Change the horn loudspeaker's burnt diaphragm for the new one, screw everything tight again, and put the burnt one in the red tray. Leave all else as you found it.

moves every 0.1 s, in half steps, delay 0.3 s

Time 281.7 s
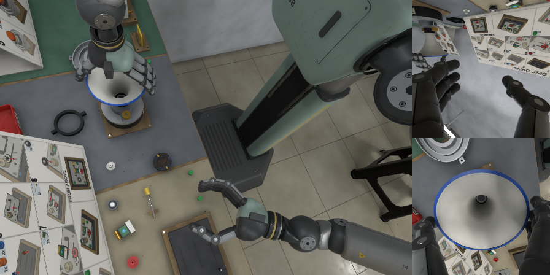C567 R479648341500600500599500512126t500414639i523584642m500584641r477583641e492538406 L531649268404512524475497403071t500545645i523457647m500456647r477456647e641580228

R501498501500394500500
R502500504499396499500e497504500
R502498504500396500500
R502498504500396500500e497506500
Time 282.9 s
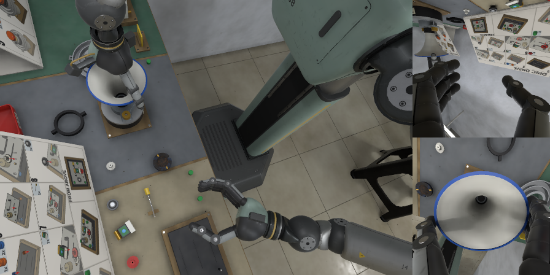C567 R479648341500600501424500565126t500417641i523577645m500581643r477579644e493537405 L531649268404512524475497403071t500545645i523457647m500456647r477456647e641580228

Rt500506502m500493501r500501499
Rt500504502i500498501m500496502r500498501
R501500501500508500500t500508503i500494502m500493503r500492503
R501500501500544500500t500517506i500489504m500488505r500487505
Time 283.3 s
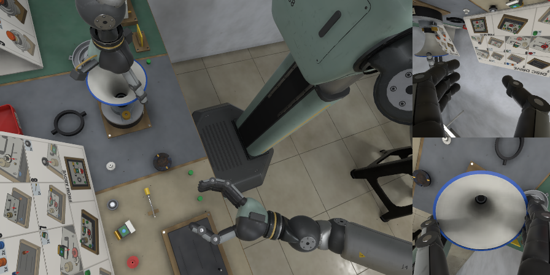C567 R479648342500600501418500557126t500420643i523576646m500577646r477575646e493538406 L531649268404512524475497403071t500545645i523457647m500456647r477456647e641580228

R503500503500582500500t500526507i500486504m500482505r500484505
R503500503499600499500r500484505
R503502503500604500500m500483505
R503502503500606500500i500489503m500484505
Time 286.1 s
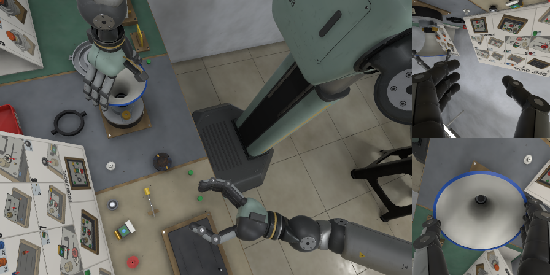C567 R479648342499600500435500424126t500424644i523571647m500574646r477572647e486551411 L531649268404512524475497403071t500545645i523457647m500456647r477456647e641580228

R503500503500498500500i500501500m500501500
Rt500501500r500500499
R501500501500490500500t500498499i500502499m500502499r500502498e503494494
R501500501500454500500t500495496i500507496m500506496r500506495e504488493
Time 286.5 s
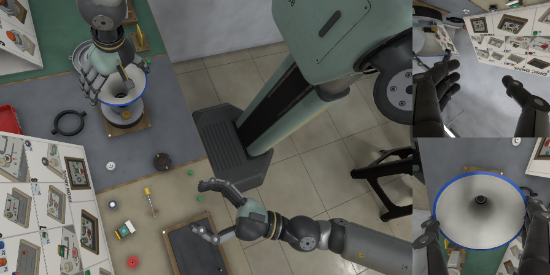C567 R479649342499600500417500445126t500421643i523573646m500576645r477575647e486553411 L531649268404512524475497403071t500545645i523457647m500456647r477456647e641580229

R500498503500416500500t500492494i500510494m500509494r500510493
R500498503500400500500t500494496i500508496m500506496r500507496e508478491
R500498503500396500500t500497499i500504498m500502499
R503498503500396500500
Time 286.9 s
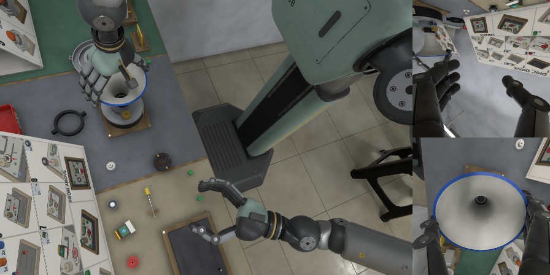C567 R479649341499600501426500433126t500419642i523576645m500579644r477577644e486552410 L531649268404512524475497403071t500545645i523457647m500456647r477456647e641580228

R503498503500396500500t500501501e510476490
R500498503500396500500
R500498503500396500500
R502500504500394500500e512476487
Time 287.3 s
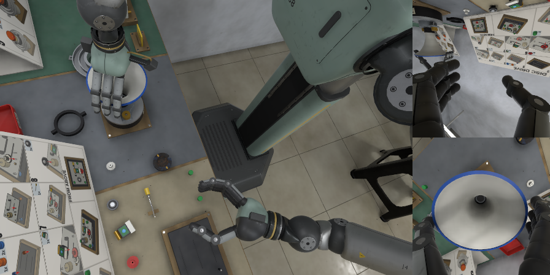C567 R479649341499600500493500400126t500414639i523584641m500584641r477584640e488548410 L531649268404512524475497403071t500545645i523457647m500456647r477456647e641580228

R502500504500396500500
R500498503500396500500
R503498503500396500500e515476484
R503498503500396500500e508488491
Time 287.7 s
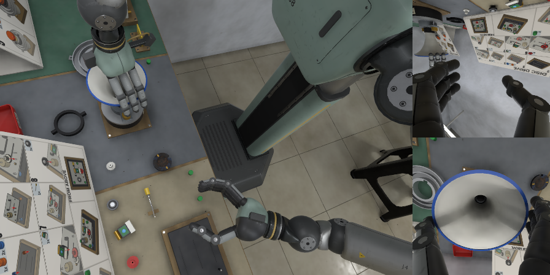C567 R479649341500600500566500425126t500415639i523584641m500583641r477584640e490542408 L531649268404512524475497403071t500545645i523457647m500456647r477456647e641580228

R502498504500396500500e500500497
R500498503500396500500e496508499
R500498503500394500500
R500500503500396500500e500504497
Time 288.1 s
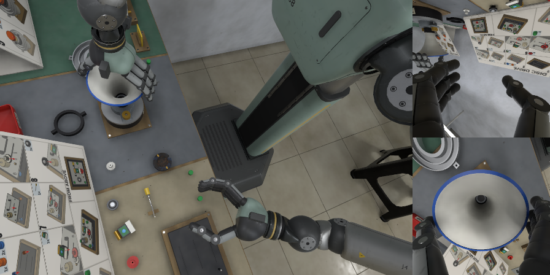C567 R479649342500600500600500493126t500415639i523584641m500583641r477584640e493538406 L531649268404512524475497403071t500545645i523457647m500456647r477456647e641580228

R501498501500396500500
R503498503500396500500e500502494
R501496501500396500500
R503500503500396500500e496506499
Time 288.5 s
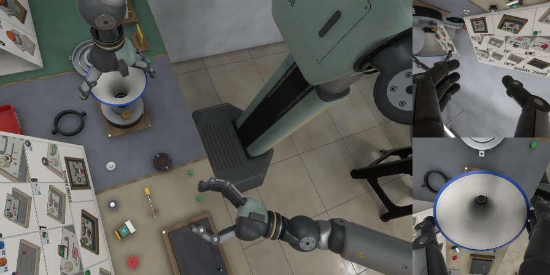C567 R479649342500600500576500565126t500415639i523584641m500583641r477584640e492538406 L531649268404512524475497403071t500545645i523457647m500456647r477456647e641580228

R501498501500396500500
R502500504499396499500e499506499
R500498503500396500500t500502502i500497502m500497502
R503500503500396500500t500506504i500493504m500494504r500496503e497506500
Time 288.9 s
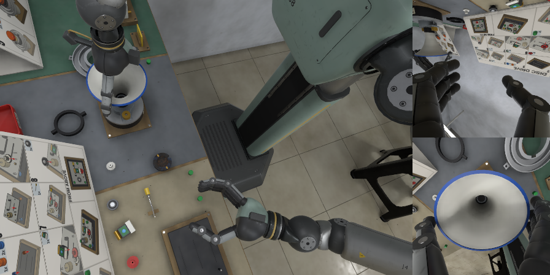C567 R479649341500600500509500600126t500415639i523584641m500583641r477584640e493537405 L531649268404512524475497403071t500545645i523457647m500456647r477456647e641580228

R501498501500404500500t500507504m500494504
R500498503500440500500t500508505i500493504m500493504r500496503
Rt500506503i500494502m500497501r500495503
Rt500500499i500494501r500494503
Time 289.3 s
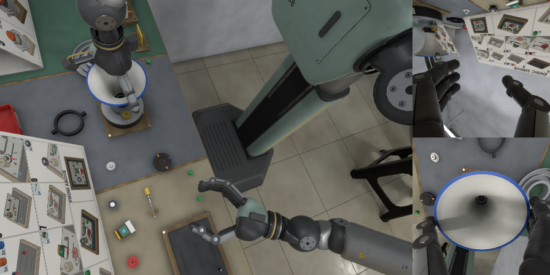C567 R479649341500600501435499576126t500416641i523581643m500581643r477583641e493537405 L531649268404512524475497403071t500545645i523457647m500456647r477456647e641580229

Ri500495501r500494503
R502500504500508500500i500500501r500495502
R503500503500546500500r500496501
R504500501500588500500r500495500
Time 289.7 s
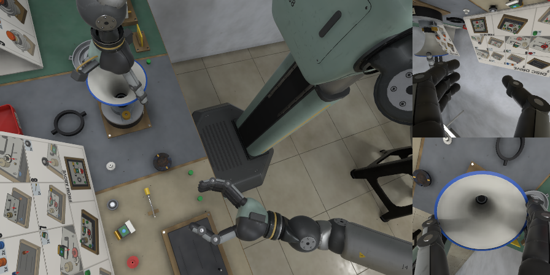C567 R479648342500600501418500557126t500421643i523573646m500579644r477578645e493536405 L531649268404512524475497403071t500545645i523457647m500456647r477456647e641580228

R503500503500608500500t500505502i500496501m500497501r500497501
R501498501499614501500t500514506i500491502m500492503r500492503
R501498501499612501500t500524508i500486504m500487505r500488505
R501500501500612500500t500525508i500486504m500486505r500485505
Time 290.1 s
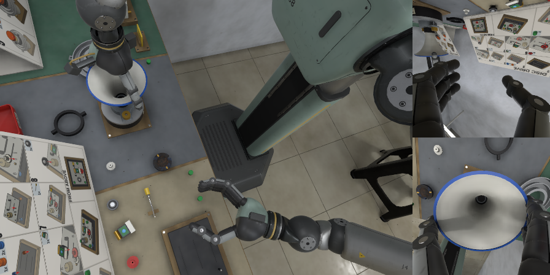C567 R479649342500600501440499580126t500420642i523574647m500578644r477573646e492539406 L531649268404512524475497403071t500545645i523457647m500456647r477456647e641580228

R501500501500612500500t500527508i500484503m500484506r500482504e489526506
R501500501500610500500
R501502501500614500500
R503502500500614500500i500487503r500485503
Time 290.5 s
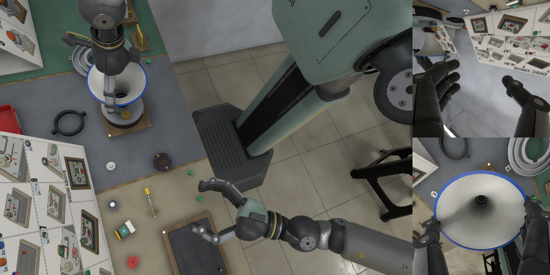C567 R479649342500600500521500598126t500424644i523571647m500576645r477572647e488546409 L531649268404512524475497403071t500545645i523457647m500456647r477456647e641580228

R503502500501610499500e498508493
R500502500501606499500e503496489
R501502501501586499500
R501502501501564499500
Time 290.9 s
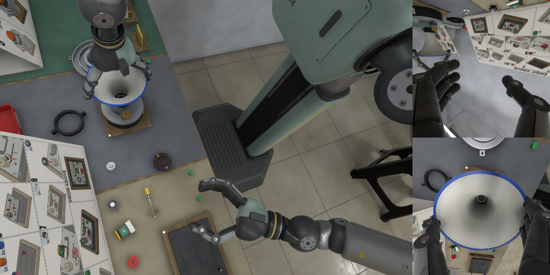C567 R479649342500600499587501549126t500423644i523569647m500575646r477570647e486551412 L531649268404512524475497403071t500545645i523457647m500456647r477456647e641580228

R500502500501552499500e500504494
R500502500500550500500e504490493
R501502501499550499500
R501502501499550499500
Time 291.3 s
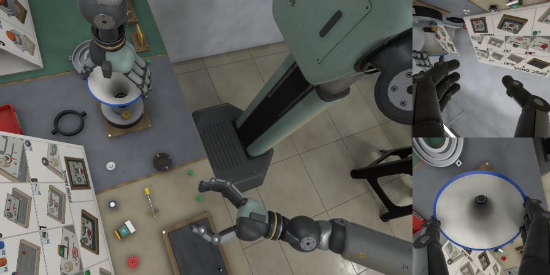C567 R479649342499600500599501487126t500422644i523569647m500575646r477570647e486552411 L531649268404512524475497403071t500545645i523457647m500456647r477456647e641580228

R500502500500552497500e497508497
R500502500500550497500e503494491
R500502500500550500500i500487503m500487505e504490493
R501502501500550500500
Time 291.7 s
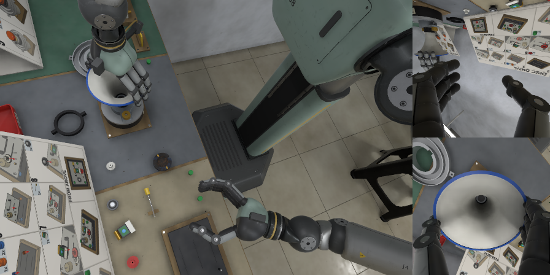C567 R479649342499600500587501450126t500422644i523569647m500575646r477570647e486552411 L531649268404512524475497403071t500545645i523457647m500456647r477456647e641580228

R501502501499550499500
R501502501499552499500
R501502501499552499500e500502497
R501500501499550499500e504488496
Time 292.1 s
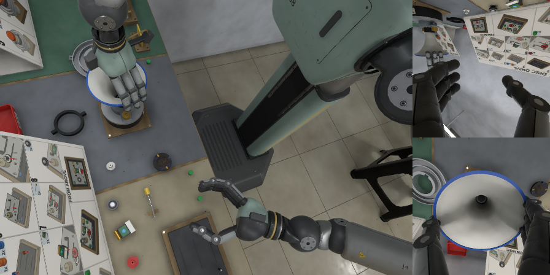C567 R479649342499600501562501422126t500422644i523568647m500575646r477569647e487550410 L531649268404512524475497403071t500545645i523457647m500456647r477456647e641580228

R501498501500480500500e499504499
hold
hold
hold
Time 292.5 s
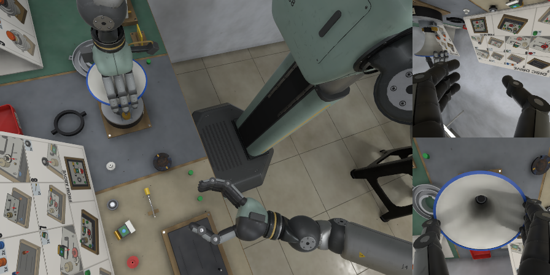C567 R479649342500600501529501404126t500422644i523568647m500575646r477569647e487550410 L531649268404512524475497403071t500545645i523457647m500456647r477456647e641580228

hold
R501500501499504501500
R501500501499510501500e503492497
R500500503499514499500
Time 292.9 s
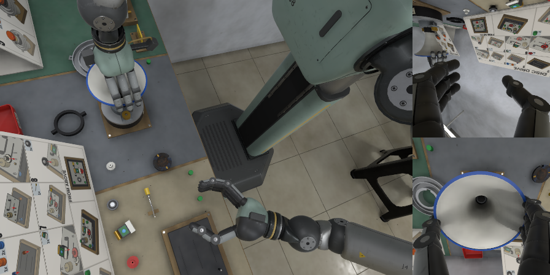C567 R479648342500600501545501411126t500422644i523568647m500575646r477569647e486552410 L531649268404512524475497403071t500545645i523457647m500456647r477456647e641580228

R500500503499514499500t500527508m500488504e504490496
R500500503499512499500
hold
R500498503499506501500
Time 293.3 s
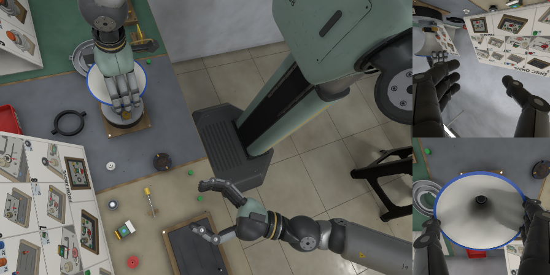C567 R479649342499600501538501408126t500422644i523568647m500575646r477569647e486551410 L531649268404512524475497403071t500545645i523457647m500456647r477456647e641580228

R500498503499506501500
R500500503499508499500
R500500503499508499500
hold
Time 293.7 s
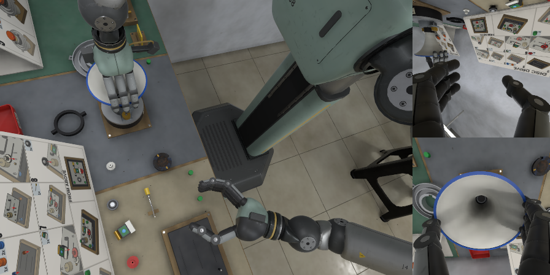C567 R479648342499600501534502406126t500422644i523568647m500575646r477569647e487550410 L531649268404512524475497403071t500545645i523457647m500456647r477456647e641580228

R500500503499506501500
R500500503499508499500i500487503m500489503r500485504
R503498503499506499500
R501498501499506499500
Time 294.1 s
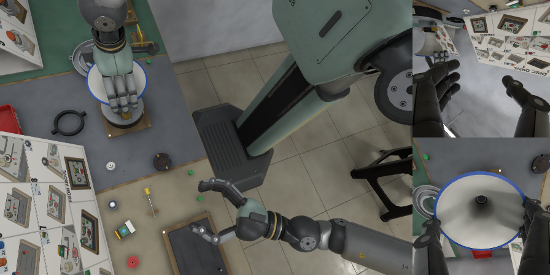C567 R479648342499600501531502405126t500422644i523568647m500575646r477569647e487550410 L531649268404512524475497403071t500545645i523457647m500456647r477456647e641580228

R500500503499508501500
R500498503499512501500
R501498501500498500500
R500500503
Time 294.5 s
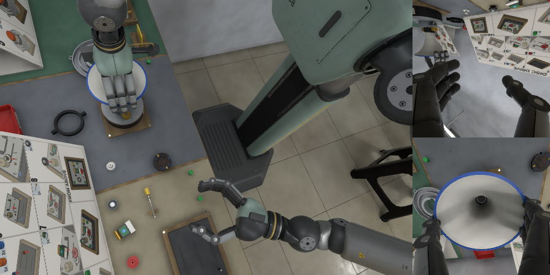C567 R479648342500600502528502404126t500422644i523567647m500574646r477569647e487550410 L531649268404512524475497403071t500545645i523457647m500456647r477456647e641580228

hold
hold
hold
Rt500515505i500493502m500495502r500491502
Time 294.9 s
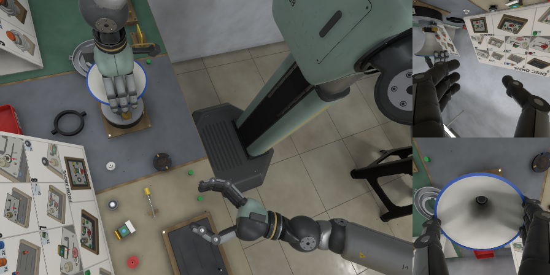C567 R479648342499600502529503404126t500423644i523567647m500574646r477569647e487550409 L531649268404512524475497403071t500545645i523457647m500456647r477456647e641580228

Rt500501500i500499500m500499500r500499500
Rt500499500i500501500m500501500r500501500
R500496503
R500476503t500500501i500501500m500501500r500501500
R504454498499496499500t500500499r500500501e514462497
R522438482499474499500t500497498i500504501m500504498r500504500e526438481
R544438462501446499500t500494495i500511496m500507496r500509496e530442462
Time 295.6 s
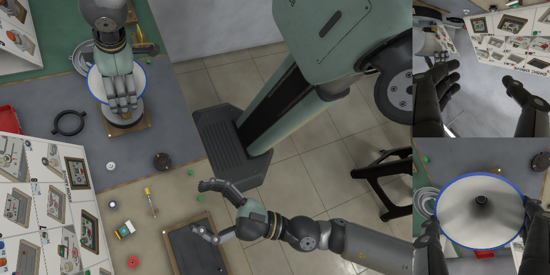C567 R479648342499600502528502404126t500420643i523569647m500576645r477572646e487550409 L531649268404512524475497403071t500545645i523457647m500456647r477456647e641580228

R564460442501420499500t500491494i500514493m500509494r500512494e531460441
R572486430500404497500t500491493i500514491m500510493r500512492e532476426
R575498425500398497500t500494496m500506496
R572498428500400497500t500497498
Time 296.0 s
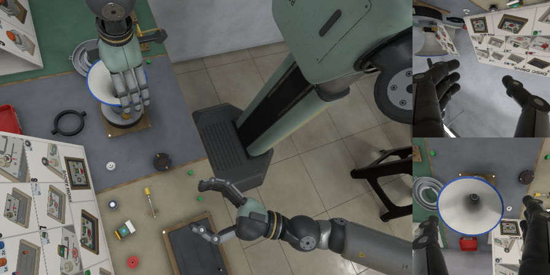C567 R485636336499600502554502416126t500417641i523576645m500580643r477578645e491540406 L531649268404512524475497403071t500545645i523457647m500456647r477456647e641580228

R558498445501420499500
R542498462501444499500
R522498482499470499500
hold
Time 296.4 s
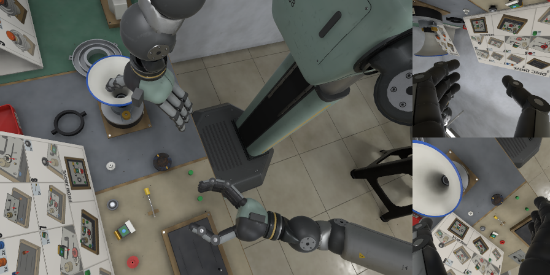C567 R501635319500600502597501474126t500410636i523588638m500587638r477587638e499535390 L531649267404512524475497403071t500545645i523457647m500456647r477456647e641580228

hold
hold
hold
Rt500502502i500502499m500498501r500503499
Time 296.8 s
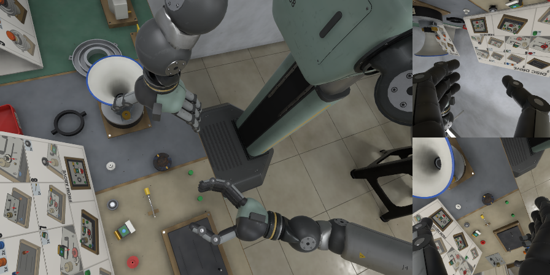C567 R504635316500600502600500493126t500410636i523588638m500588638r477588638e502534384 L531649268404512524475497403071t500545645i523457647m500456647r477456647e641580228

Rt500507505i500507497m500494504r500504498
Rt500511507i500511494m500489507r500511494
Rt500512507i500512493m500489507r500512493
Rt500509505m500491505
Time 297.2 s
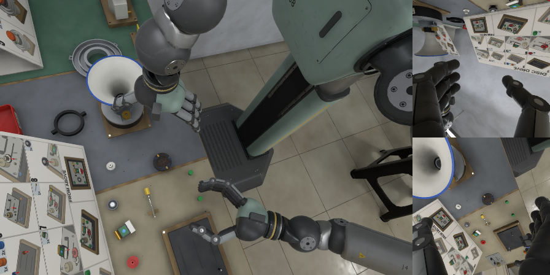C567 R504635316500600502600500493126t500411637i523589637m500587639r477590637e502534384 L531649268404512524475497403071t500545645i523457647m500456647r477456647e641580228

Rm500495503r500504497
hold
hold
R500518506499500499500t500503500m500498500
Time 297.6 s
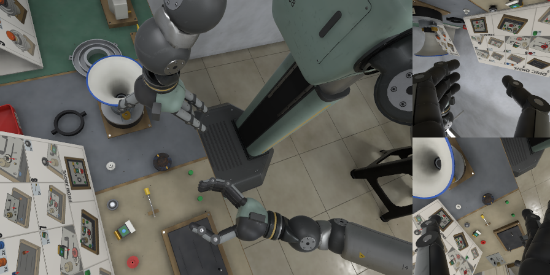C567 R504635316500600502600500493126t500422644i523602629m500575646r477602630e502534384 L531649268404512524475497403071t500545645i523457647m500456647r477456647e641580228

R500540506496500499500t500506500m500495500
R502568507t500508500m500492500
R500588506t500510500m500490500
R502602504t500511500m500490500
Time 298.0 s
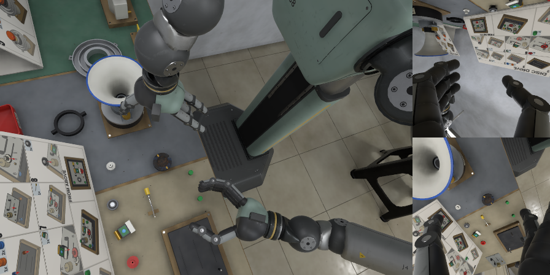C567 R504638316501600502600500493126t500425645i523603629m500573647r477601630e502535384 L531649268404512524475497403071t500545645i523457647m500456647r477456647e641580228

R502604504t500509500m500489500
R502602504t500507500m500489500
R499592504t500506500m500489500
R502572504t500506500m500489500
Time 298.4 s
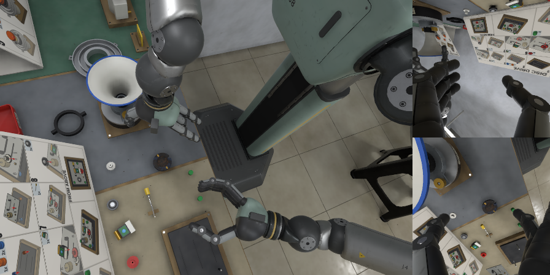C567 R504658316501600501600499493105t500437645i523603629m500560647r477601630e497546382 L531649268404512524475497403071t500545645i523457647m500456647r477456647e641580228

R502546504t500507500m500489496
R500520503t500508499m500489491
Rt500509500m500496496
Rt500509497m500497494
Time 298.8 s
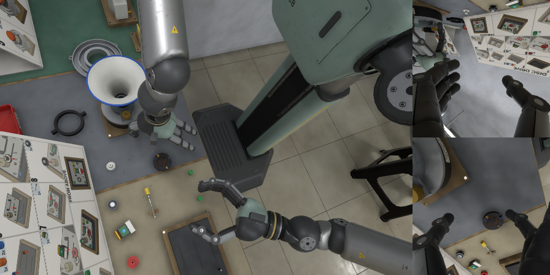C567 R504676317501600501600499492085t500444645i523603629m500547647r477601630e495560377 L531649268404512524475497403071t500545645i523457647m500456647r477456647e641580228

Rt500509494
Rt500509491m500498497
Rt500503501i500499501m500495498r500501499
R504500496500492500500t500499500i500500499m500501500
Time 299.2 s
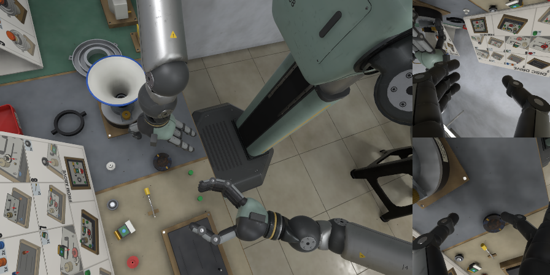C567 R504677317501600500600499493067t500454644i523603629m500538639r477601630e495562377 L531649268404512524475497403071t500545645i523457647m500456647r477456647e641580228

R511500483500480500500t500502498i500500499m500499500e516496474
R519498466500466500500t500507498i500498502m500493499r500500499
R524494448500450500500t500501497i500501500m500501500r500502498e527510457
R524494448500448500500t500500497r500504497e522528463
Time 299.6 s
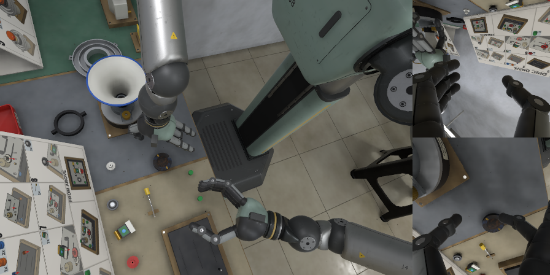C567 R504678316501600501600499497059t500459641i523602630m500536637r477601631e495562377 L531649268404512524475497403071t500545645i523457647m500456647r477456647e641580228

R519496460499458499500r500503498e518526470
R511498477500476500500r500503497
R505498491499490501500r500501499
Rr500502498
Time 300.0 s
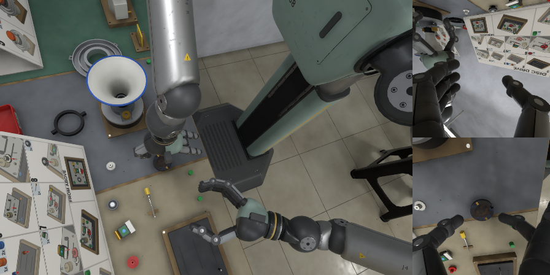C567 R509677305501600501595499530056t500462637i523603629m500536637r477601631e500564368 L531649267404512524475497403071t500545645i523457647m500456647r477456647e641580228

hold
R500498503
hold
R500502503
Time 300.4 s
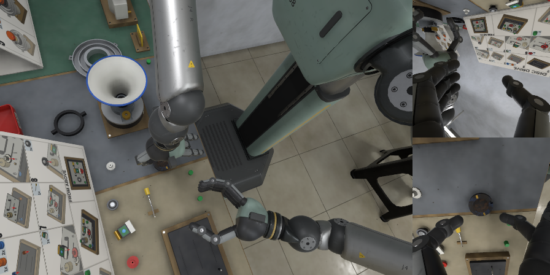C567 R510677303501600501593499537057t500462636i523602630m500537637r477601631e502565366 L531649268404512524475497403071t500545645i523457647m500456647r477456647e641580228

R500516503e497524500
R501534501e497544497
R500542500e497548494
R500538500e498544493
R501532501e503536494
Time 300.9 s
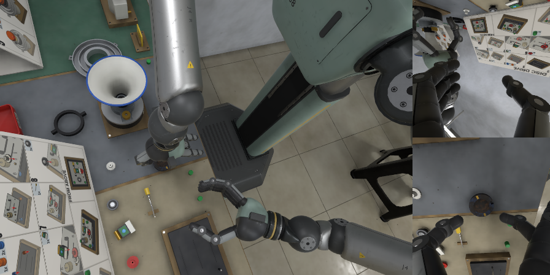C567 R510679303501600501593499537057t500462636i523602630m500537637r477601631e502566366 L531649268404512524475497403071t500545645i523457647m500456647r477456647e641580228

R503524503e503530497
R503516503e501522496
R501514501
R503508503
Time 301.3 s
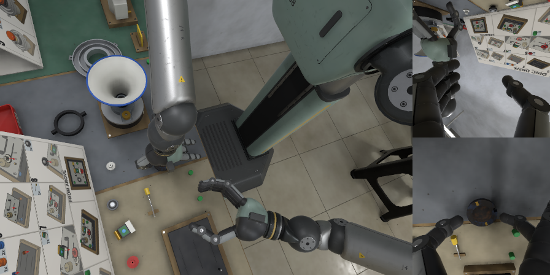C567 R510687303501600501593499537057t500462636i523602630m500537637r477601631e501576365 L531649268404512524475497403071t500545645i523457647m500456647r477456647e641580228

R503500503500498500500
hold
hold
Rt500501498m500498498r500502498
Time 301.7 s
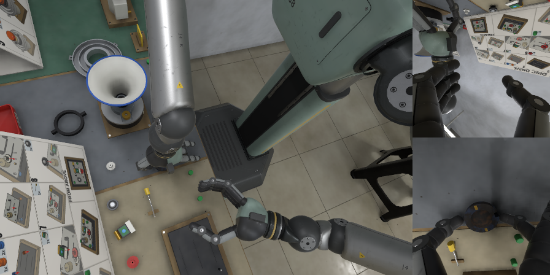C567 R510690303501600501593499537057t500462636i523602630m500537637r477601631e502579365 L531649268404512524475497403071t500545645i523457647m500456647r477456647e641580229

Rt500505493m500495493
hold
Rm500496496r500502498
Rt500500502m500498501
Rt500501504i500498502m500494501r500499500
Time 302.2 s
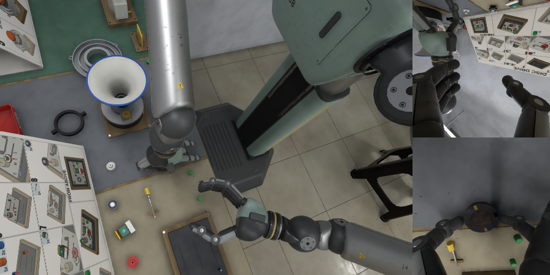C567 R510690303501600501593499538051t500464632i523602630m500533633r477601631e502579365 L531649268404512524475497403071t500545645i523457647m500456647r477456647e641580229

Rt500503504i500494505m500491500r500496503
Rt500504502i500492507r500494505
Rt500507498i500493506m500492496r500495504
Ri500494505r500497502
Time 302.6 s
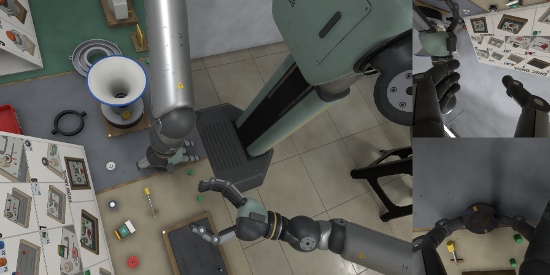C567 R510690303501600501593499538050t500464632i523601630m500532633r477598633e502579365 L531649268404512524475497403071t500545645i523457647m500456647r477456647e641580229

Ri500494504r500497502
hold
Ri500497502r500497502
Rt500505498i500495503r500497502
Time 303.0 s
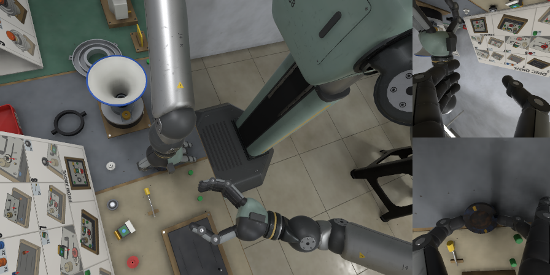C567 R510690303501600501593499538048t500465633i523593637m500531632r477591639e502579365 L531649268404512524475497403071t500545645i523457647m500456647r477456647e641580229

R500492503
R500482503
R500468503
R503456503i500498501m500492498
